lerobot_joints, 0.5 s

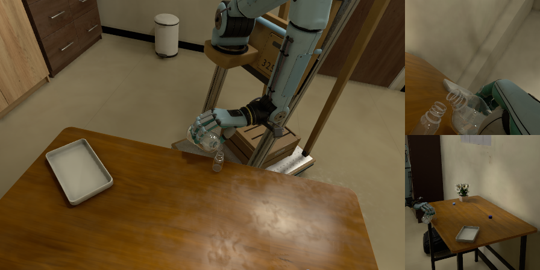R joints -72 48 3 135 86 -81 7, 562 259 59, 67 -10 -74, 70 -23 67, 48, tips 17 14 124, 21 76 125, 3 78 125, -12 80 122, -28 76 109. Torso joints 524. Camera 880 635 576, -45 -55 -71, -83 55 10
{"j1.pos": -72.0, "j2.pos": 47.8, "j3.pos": 2.6, "j4.pos": 134.7, "j5.pos": 86.4, "j6.pos": -81.5, "j7.pos": 7.1, "grip.pos": 50, "thumb_x.pos": 16.7, "thumb_y.pos": 13.6, "thumb_z.pos": 124.3, "index_x.pos": 21.0, "index_y.pos": 75.6, "index_z.pos": 125.5, "middle_x.pos": 3.5, "middle_y.pos": 77.8, "middle_z.pos": 125.1, "ring_x.pos": -12.5, "ring_y.pos": 80.0, "ring_z.pos": 121.6, "little_x.pos": -28.2, "little_y.pos": 75.9, "little_z.pos": 109.1, "t1.pos": 524.3}

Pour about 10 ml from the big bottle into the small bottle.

{"j1.pos": -72.1, "j2.pos": 48.1, "j3.pos": 2.6, "j4.pos": 134.2, "j5.pos": 86.8, "j6.pos": -81.7, "j7.pos": 5.4, "grip.pos": 35, "thumb_x.pos": 17.1, "thumb_y.pos": 44.7, "thumb_z.pos": 117.2, "index_x.pos": 20.6, "index_y.pos": 58.8, "index_z.pos": 122.3, "middle_x.pos": 3.8, "middle_y.pos": 68.5, "middle_z.pos": 123.1, "ring_x.pos": -12.6, "ring_y.pos": 77.6, "ring_z.pos": 121.2, "little_x.pos": -27.8, "little_y.pos": 74.7, "little_z.pos": 109.1, "t1.pos": 524.3}
